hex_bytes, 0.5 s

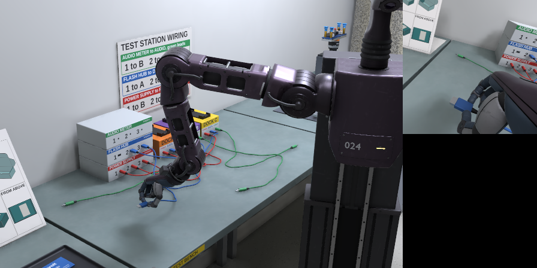R -152 723 1273, -35 89 -28, -64 -1 77, 6, tips 15 25 90, 15 50 92, 6 38 54, -8 35 49, -18 35 44. Base. Camera 1642, 0 37 93, 100 -1 0

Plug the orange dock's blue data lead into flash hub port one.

7CF8777CF5EB7E7C0CFFF800800800800800800800800800800800800800800800800800800
